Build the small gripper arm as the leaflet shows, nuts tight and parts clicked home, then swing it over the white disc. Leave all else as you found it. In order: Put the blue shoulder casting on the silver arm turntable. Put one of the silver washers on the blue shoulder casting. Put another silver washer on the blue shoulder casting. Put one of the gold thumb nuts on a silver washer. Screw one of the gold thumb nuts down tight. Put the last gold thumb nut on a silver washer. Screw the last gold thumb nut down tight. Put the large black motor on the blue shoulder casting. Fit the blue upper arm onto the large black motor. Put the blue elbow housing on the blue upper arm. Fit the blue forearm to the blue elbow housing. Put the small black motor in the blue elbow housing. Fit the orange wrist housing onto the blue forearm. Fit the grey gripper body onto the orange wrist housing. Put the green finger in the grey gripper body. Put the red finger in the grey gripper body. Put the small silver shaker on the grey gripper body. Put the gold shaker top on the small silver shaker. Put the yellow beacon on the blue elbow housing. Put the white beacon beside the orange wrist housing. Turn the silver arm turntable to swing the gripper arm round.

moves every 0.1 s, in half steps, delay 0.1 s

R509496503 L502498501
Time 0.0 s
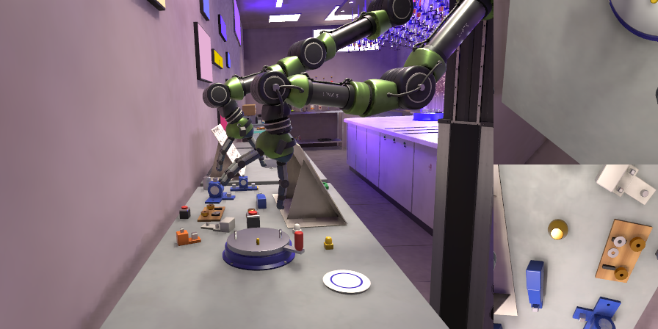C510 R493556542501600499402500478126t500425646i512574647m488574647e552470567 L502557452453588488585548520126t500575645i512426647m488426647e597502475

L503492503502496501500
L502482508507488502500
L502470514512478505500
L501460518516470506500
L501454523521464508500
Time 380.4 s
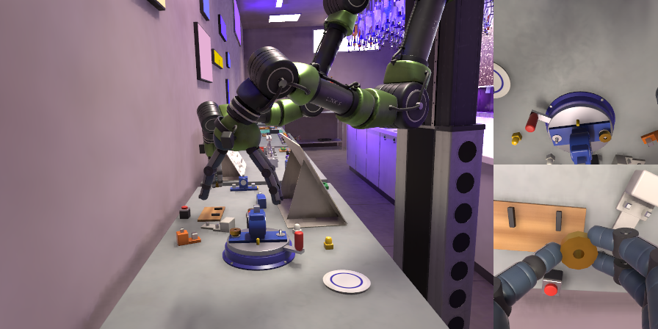C510 R472571551506600500512500401020t500482645i512518646m488519647e552510567 L493549420501600500404500529126t500575645i512426647m488426647e584512457

R573474403494468502500
R575484402495468504500
R579496401495468504500
R581504400495470504500
R586508403493470504500
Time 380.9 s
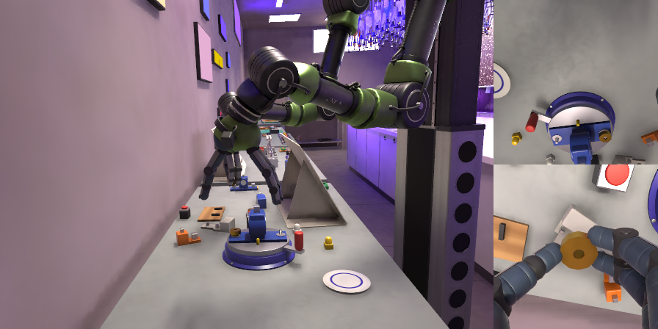C510 R487567530504600499534497406020t500482645i512518646m488519647e563513564 L493549420501600501404500529126t500575645i512426647m488426647e584512457

R586512405493474504500
R587514407495476504500
R584518406497482503500
R585524408499488502500
R582530406500494500500
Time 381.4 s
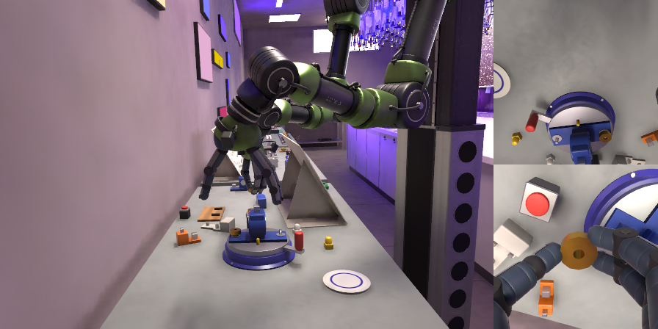C510 R504569510501600496550496414020t500482645i512518646m488519647e571514562 L494549420501600501404500529126t500575645i512426647m488426647e584511457

R577534404504502499500
R567534403506506498500
R548532404506506500500
R528526414506500500500
R506522429504496499500
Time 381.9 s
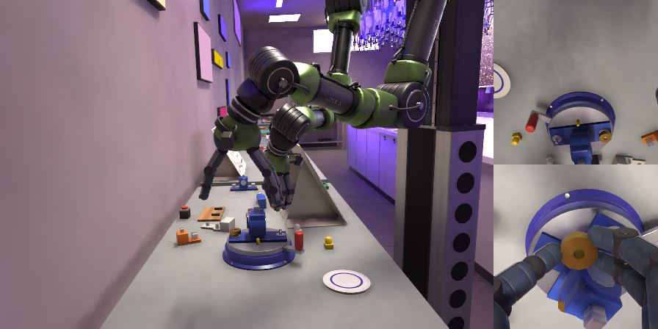C510 R519577488501600500550500414020t500482645i512518646m488519647e570509547 L493549420501600501404500529126t500575645i512426647m488426647e584511457

R494514454502494499500
R492508475
R498502492498496501500
Rt500508498i500493498m500490497
hold
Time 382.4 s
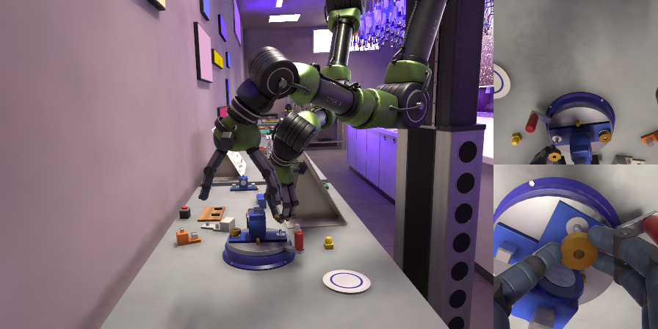C510 R518580480501600502553501415020t500482645i512518646m488519647e567506540 L493549420501600501404500529126t500575645i512426647m488426647e584512457

Rt500509497
hold
R501504502
R502508501
R502512501
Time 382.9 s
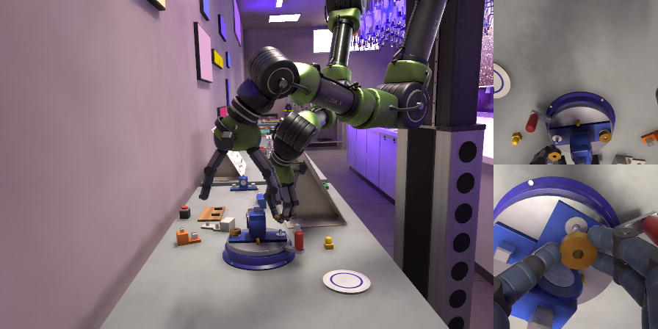C510 R518580480501600501553500415021t500481645i512518646m488519647e567506540 L494549420501600501404500529126t500575645i512426647m488426647e584511457

R502512501
R503512503
R503512503
R503514503
R501514502
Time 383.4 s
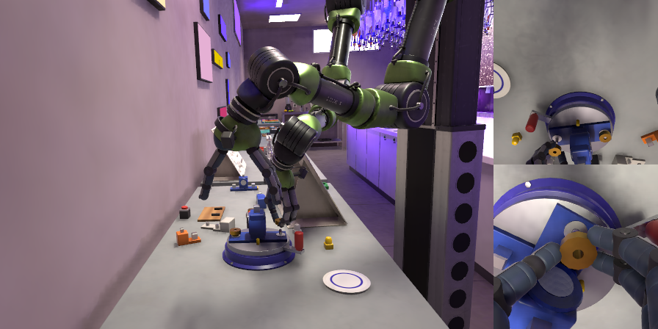C510 R518583480501600501553500415021t500481645i512518646m488519647e567505539 L494549420501600501404500529126t500575645i512426647m488426647e584512457

R499514502
R499512502
R501510504
R503508503
R502508501
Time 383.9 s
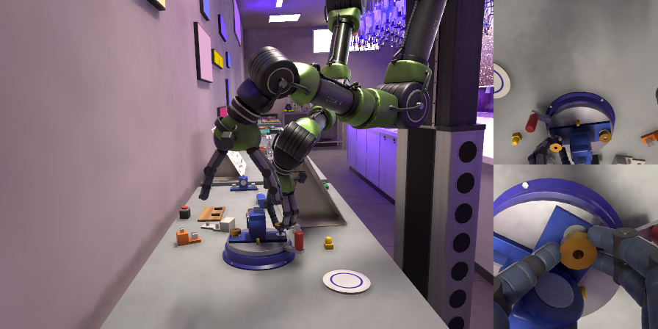C510 R518586480501600501553500415020t500481645i512517646m488519647e566505538 L493549420501600501404500529126t500575645i512426647m488426647e584512457

R502508501
R502506501
R502506501
R502504501i500494498
R502504501t500512496i500493498m500490496
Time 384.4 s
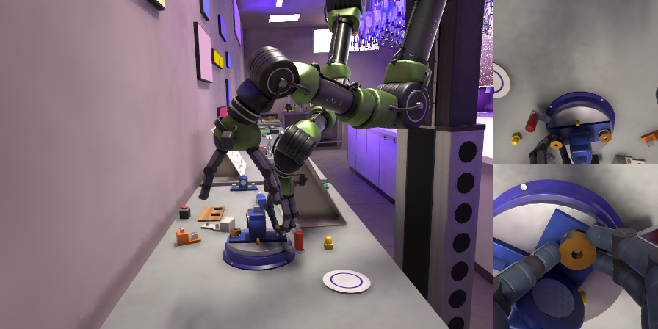C510 R518588480501600501553500415020t500480645i512517646m488518647e566504538 L493549420501600501404500529126t500575645i512426647m488426647e584511457

R502498501t500513495i500493497m500489496
hold
hold
Ri500493498
hold
hold
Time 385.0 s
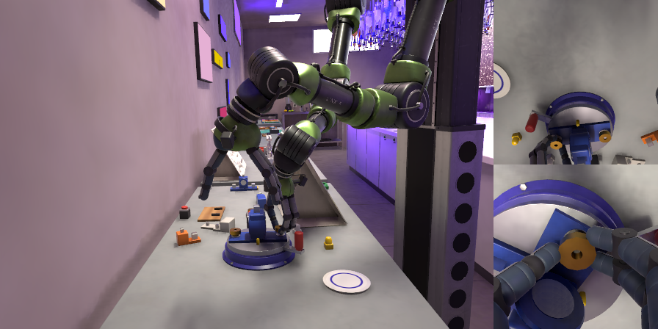C510 R518588480501600501553500415020t500480645i512517646m488518646e566504538 L493549420501600501404500529126t500575645i512426647m488426647e584511457

hold
R502498501500504500500
R502498501500516500500t500512496i500494498m500490497
R501498502500532500500m500491497
R502498501500542500500t500511496i500495498
R502498501500548500500
R502498501500550500500
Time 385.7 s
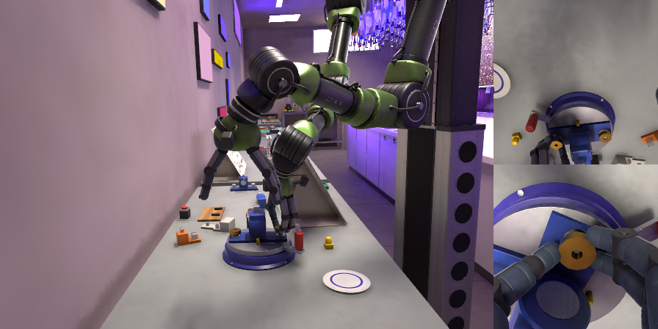C510 R518588480501600501538500408020t500480645i512517646m488518646e564502535 L494549420501600501404500529126t500575645i512426647m488426647e584511457

R502498501499550498500i500495499
R502498501499550498500
R502498501500550500500
R502496501500552500500
R502496501500552500500
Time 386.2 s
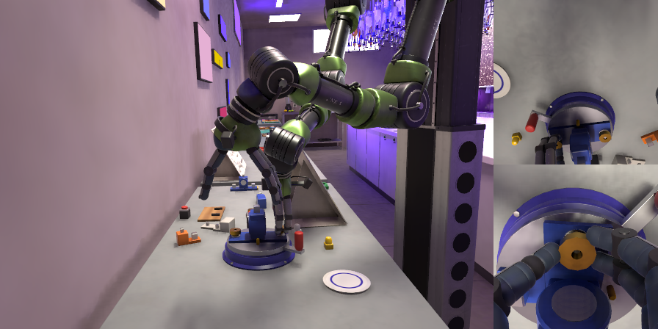C510 R518588480501600500507500400020t500480645i512517646m488518646e560498531 L493549420501600501404500529126t500575645i512426647m488426647e584512457

R502496501500550500500
R502496501500548500500
R502496501500534500500
hold
hold
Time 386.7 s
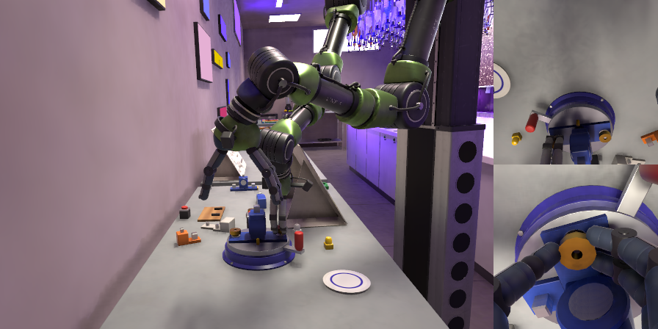C510 R518588480501600500473500404020t500480645i512517646m488518646e556495529 L493549420501600501404500529126t500575645i512426647m488426647e584512457

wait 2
R502498501t500508498i500496499m500493498
Rt500503499i500499499m500498499
Rt500499500i500501500m500501500
Rt500498500i500502500m500502500
Rt500497500i500504500m500503500
Rm500503500
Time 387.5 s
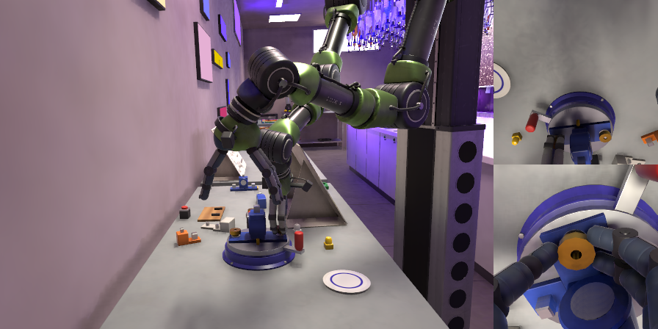C510 R518588479501600500471500404025t500478645i512518646m488520647e555494528 L494549420501600501404500529126t500575645i512426647m488426647e584512457

hold
Ri500503500
R503498503500498500500m500501500
R503498503500486500500
R503498503500470500500
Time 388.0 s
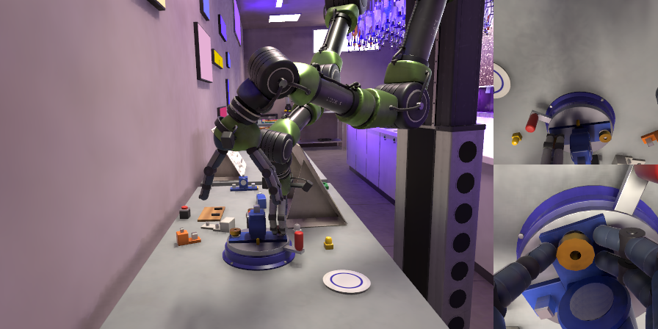C510 R519588479501600500472501404030t500476645i512522646m488523647e555494528 L493549420501600501404500529126t500575645i512426647m488426647e584512457

R501498504498458501500
R501498504498452501500i500501500
R501498504500450500500t500499500
R501498504500450500500
R501498504500450500500
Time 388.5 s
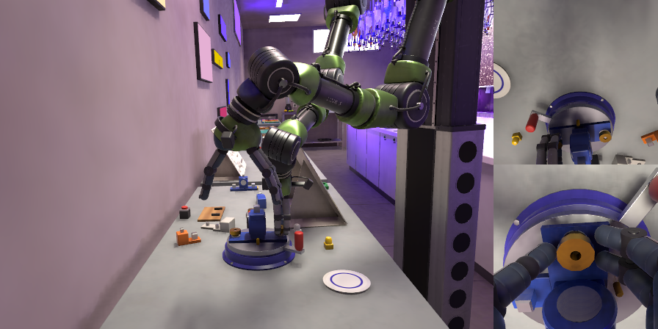C510 R519588480502600500501500400031t500476645i512523646m488523647e559497531 L494549420501600501404500529126t500575645i512426647m488426647e584512457

R501500504501450502500
R501500502501450502500
R501498502501450502500
R501498504500450500500
R501498504498452501500
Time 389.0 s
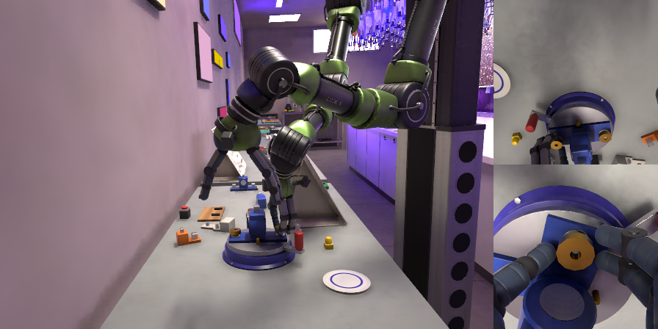C510 R518588480501600501536500407031t500475645i512524646m488523647e563501534 L493549420501600501404500529126t500575645i512426647m488426647e584512457

R501498504500466500500
hold
hold
hold
hold
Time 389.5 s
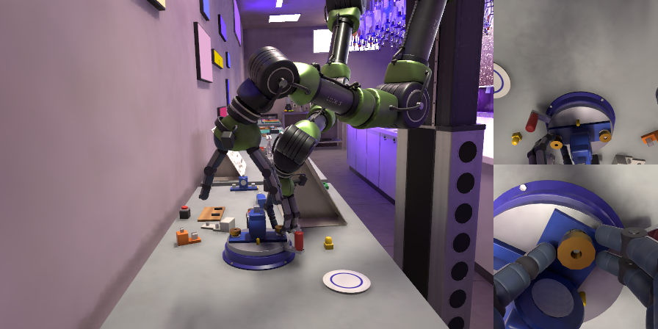C510 R518588480501600501553501415031t500475645i512524646m488523647e566504537 L493549420501600501404500529126t500575645i512426647m488426647e584511457

hold
hold
hold
R502500506
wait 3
Rt500504500i500497500m500496500
Rt500505500i500496500m500495500
R502498501t500505500i500496500m500495500
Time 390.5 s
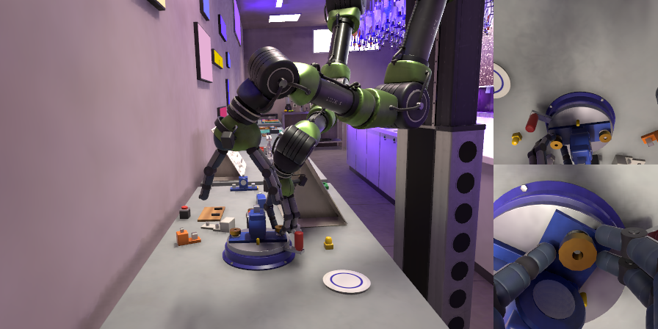C510 R518588480501600501553500415028t500477645i512522646m488522647e566504538 L493549420501600501404500529126t500575645i512426647m488426647e584512457

Rt500505500i500496500m500498500
R502498501498502501500t500500499i500496501m500500499
R501498502498516501500t500500499i500496501
R501498502498530501500i500495500
R501496502500542500500t500501500i500499499
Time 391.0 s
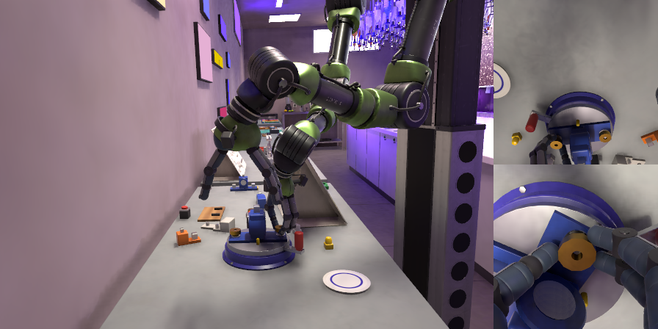C510 R518588480501600501549500413024t500478645i512517647m488520646e566504538 L493549420501600501404500529126t500575645i512426647m488426647e584512457

R501498504500548500500t500504499i500497498m500496499
R501498504500550500500t500508498i500495498m500494499
R501498504500550500500t500510497i500493498m500492498
R501498504500550500500t500510497i500492498m500492498
R501496502500550500500i500492497
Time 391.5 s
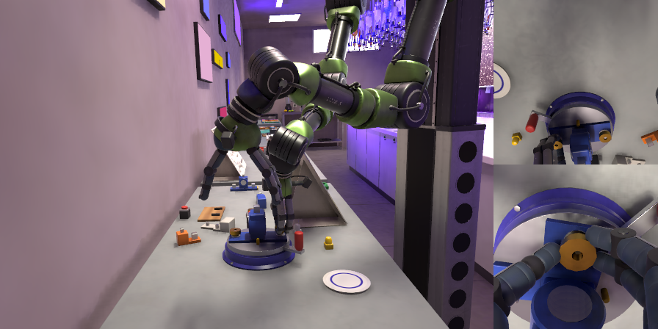C510 R518588480501600500518500402021t500481645i512516646m488520646e562501533 L493549420501600501404500529126t500575645i512426647m488426647e584511457

R501496502500550500500
R501498502500550500500
R501498504500550500500
R501496504500548500500
R501496504500536500500
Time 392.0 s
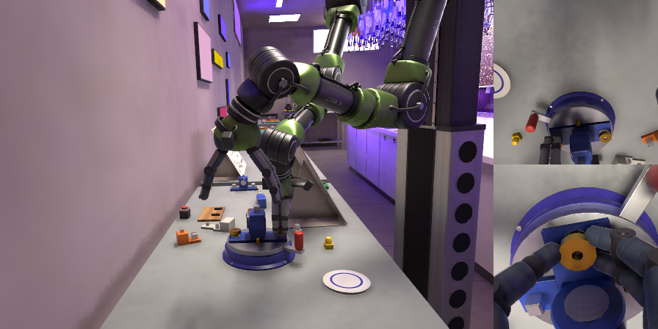C510 R519588480501600500479500402020t500481645i512516646m488519646e557496530 L494549420501600501404500529126t500575645i512426647m488426647e584512457

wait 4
Rt500506498i500494498m500494498
Rt500502499i500498499m500498499
Rt500499500i500501500m500501500
Rt500498500i500502500m500502500
Rt500497500i500503500m500503500
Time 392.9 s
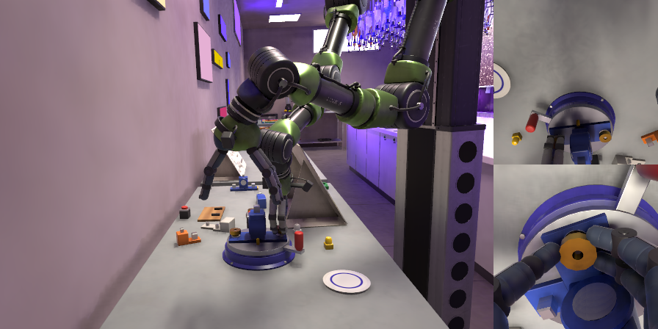C510 R519588480501600500470500404023t500480645i512518647m488521646e556495529 L494549420501600501404500529126t500575645i512426647m488426647e584512457

Rt500497500
Rt500498500i500502500
Rm500499500
R501498502500496500500m500499500
R501498502500484500500
R502498501500468500500i500502500
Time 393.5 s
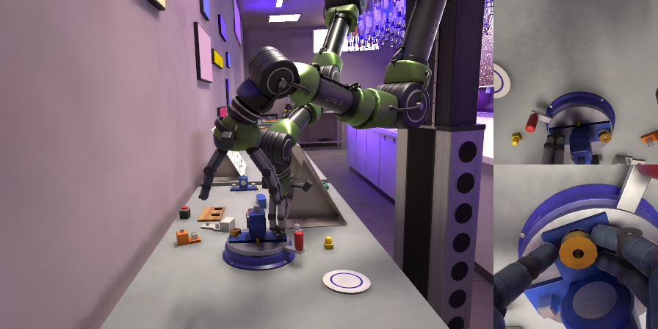C510 R518588480501600500471500404028t500477645i512521647m488523646e556495529 L493549420501600501404500529126t500575645i512426647m488426647e584512457

R503498503500458500500i500503500m500501500
R503498503500452500500t500499500
R502498506500450500500
R501498504500450500500
R501498504500450500500
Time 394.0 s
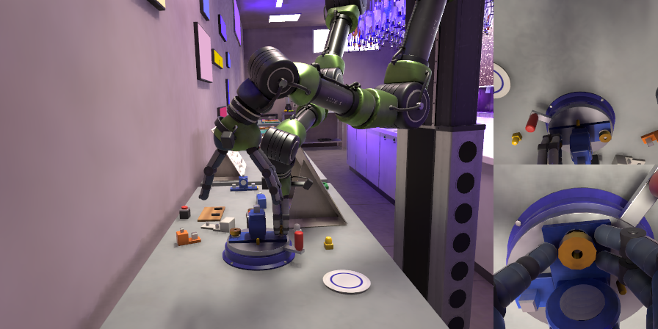C510 R518587480501600500502500400031t500476645i512523647m488523646e560498531 L494549420501600501404500529126t500575645i512426647m488426647e584512457

R503500503500450500500
R501500502500450500500
R501500504501450502500
R501498504499450502500
R503498503498454501500
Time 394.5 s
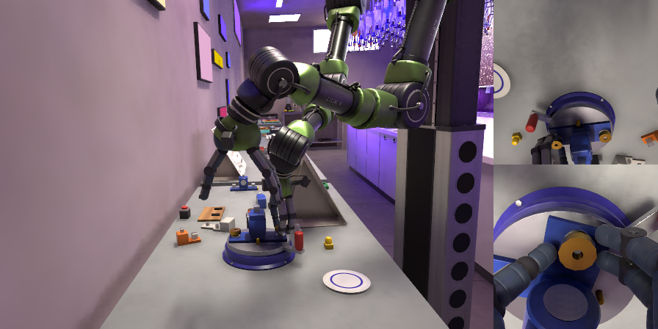C510 R518588480501600501537500407031t500476645i512524647m488523646e564503536 L493549420501600501404500529126t500575645i512426647m488426647e584512457

R503498503500466500500
hold
hold
hold
hold
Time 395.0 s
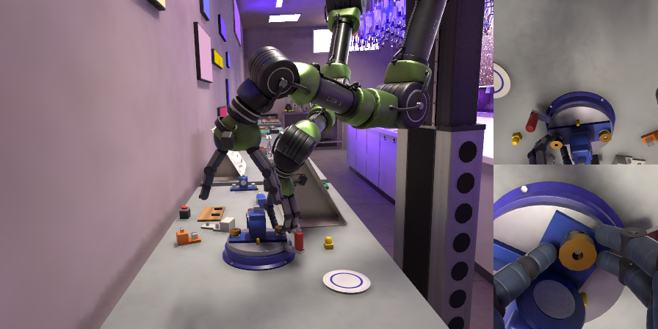C510 R518588480501600501553500415031t500476645i512524647m488523646e566504538 L493549420501600501404500529126t500575645i512426647m488426647e584511457

Rt500503500i500495500m500496500
Rt500504500
Ri500495500m500496500
Rt500504500i500495500m500501500
Rt500501500i500495500m500501500
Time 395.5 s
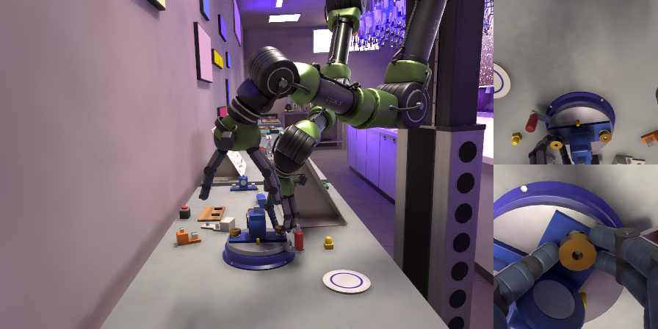C510 R518588480501600501553500415024t500479645i512519647m488521647e566504538 L494549420501600501404500529126t500575645i512426647m488426647e584512457

Rt500499500i500495500
Rt500502499i500498499m500498499
Rt500506498i500496498m500495499
R501498502498502501500i500496498m500495499
R501498502498516501500t500504499m500496499
R501498502498532501500t500505499i500495498m500496499
R501498502500544500500t500506498m500495498
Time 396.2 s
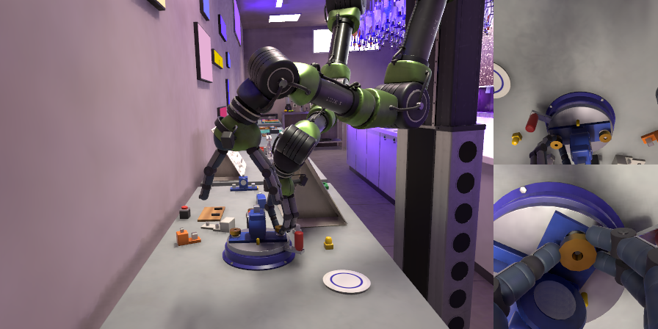C510 R518588480501600500547500412021t500480645i512516646m488520646e565504537 L494549420501600501404500529126t500575645i512426647m488426647e584512457

R501498504500548500500i500495498
R501498504500550500500t500508498i500494498m500494498
R501498504500550500500t500508497i500493497m500493498
R501498504500550500500t500509497
R501496502500550500500i500492497m500492498
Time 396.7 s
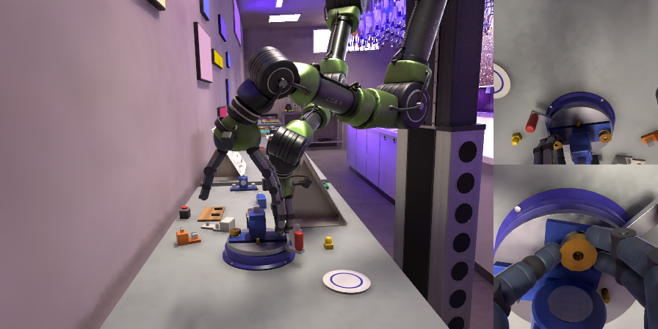C510 R519588480501600500514500401020t500481645i512516646m488520646e561500533 L493549420501600501404500529126t500575645i512426647m488426647e584511457

R502496501500550500500
R502496501500550500500
R502496501500550500500
R501496502500548500500t500507498i500493498m500493498
R501496502500534500500t500505499i500495499m500494499
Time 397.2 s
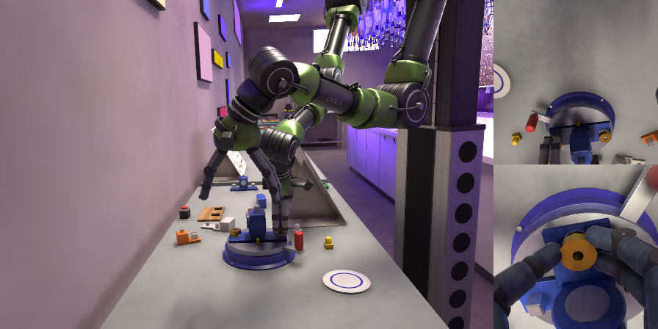C510 R519588480501600500482500402020t500481645i512516646m488520646e558497530 L493549420501600501404500529126t500575645i512426647m488426647e584512457

Rt500507498i500494498m500494498
Rt500508497i500493498m500493498
Rt500509497m500492498
hold
Rt500508497m500493498
Rt500504499i500497499m500496499
Rt500501500i500499500m500500499
Rt500499500i500502500m500502500
Rt500497500i500503500m500503500
Rt500497500i500503500m500503500
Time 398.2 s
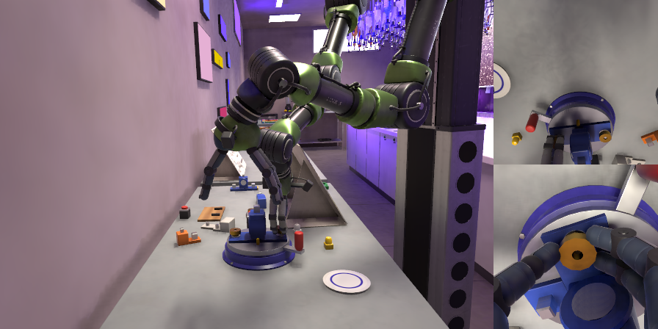C510 R519588480501600500471500404023t500479645i512517647m488521646e556495529 L494549420501600501404500529126t500575645i512426647m488426647e584512457

hold
Rm500500499
Ri500504500m500499500
R503498503500492500500t500499500m500500501
R503498503500478500500m500500501
R501498504500462500500t500499500
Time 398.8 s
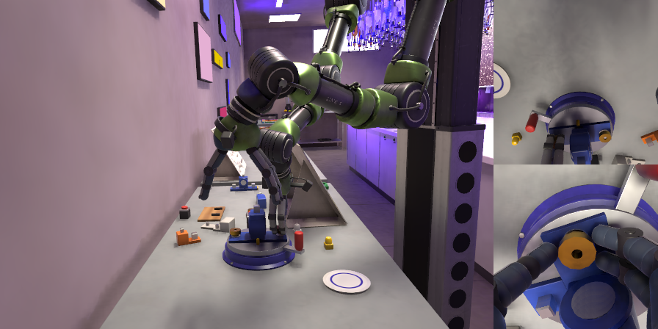C510 R518587480501600500472500404029t500477645i512522647m488523646e556495529 L493549420501600501404500529126t500575645i512426647m488426647e584512457

R501498504500454500500
R501498504500450500500
R501498504500450500500
R501498504500450500500
R501500504500450500500
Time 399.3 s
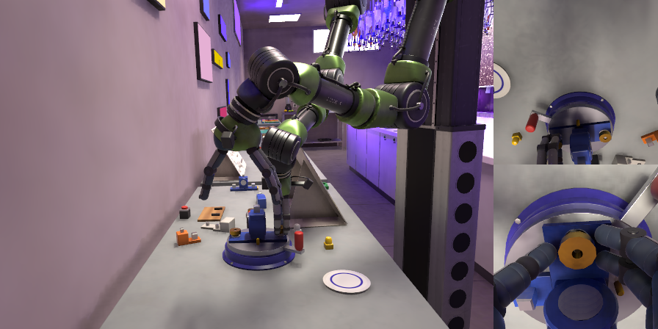C510 R518587480501600500502500400031t500476645i512523647m488523647e559498531 L494549420501600501404500529126t500575645i512426647m488426647e584512457

R503500503500450500500
R503498503500450500500
R503498503501452502500
R501498504499452502500
R501500504499460502500
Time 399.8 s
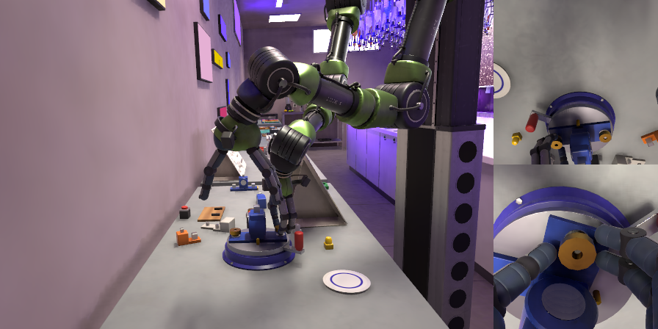C510 R518587480501600501540500408031t500476645i512523647m488523647e565503536 L494549420501600501404500529126t500575645i512426647m488426647e584512457

R501498502500474500500
R501498502500488500500
hold
hold
hold
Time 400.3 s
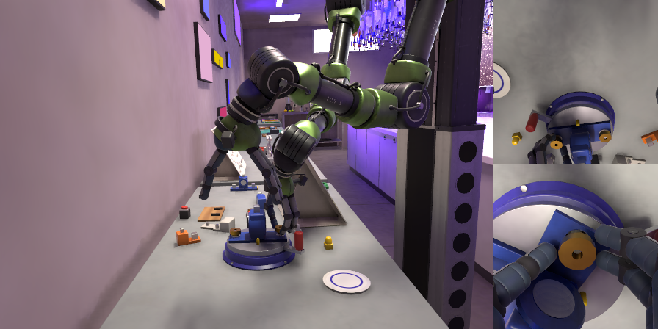C510 R518587480501600501553500415031t500476645i512523647m488523647e566504538 L493549420501600501404500529126t500575645i512426647m488426647e584511457

Rt500505500i500494500m500494500
hold
Rm500494500
Rt500499500i500494499m500500499
R501498504500508500500t500499500i500494500m500500499
R501498502500522500500t500501500i500499500m500497499
